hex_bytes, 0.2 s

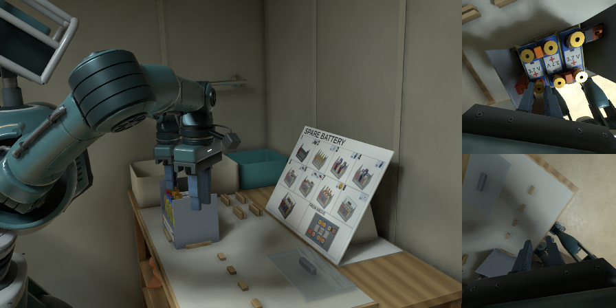R -74 289 813, -2 100 0, -43 -1 -90, 28. L -186 361 1171, -1 100 0, -20 0 -98, 20. Base. Camera 1289, -1 23 97, 100 5 0

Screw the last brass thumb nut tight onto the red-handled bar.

800800800800800800BE47FA8058007F480A821FFF800800800
